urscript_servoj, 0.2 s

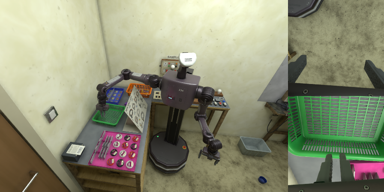R joints 76 93 -83 82 -71 6 58, 413 -601 909, 22 4 -97, -36 93 -5, 13. L joints -17 0 20 119 25 -104 -43, 324 368 780, 0 0 -100, 0 100 0, 110. Torso joints 717. Base. Camera 1045 167 1818, -72 -37 -59, -46 89 0
servoj([1.3242, 1.6218, -1.4417, 1.4243, -1.2387, 0.1064, 1.0207]) # right
rq_move(225) # right
servoj([-0.2956, 0.0040, 0.3462, 2.0771, 0.4297, -1.8221, -0.7490]) # left
rq_move(0) # left
set_torso([0.717])
set_base([0.000, 0.000, 0.0000])

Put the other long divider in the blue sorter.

servoj([1.3280, 1.4728, -1.4052, 1.3399, -1.2608, 0.0893, 1.0963]) # right
set_base([0.000, 0.000, 0.0005])
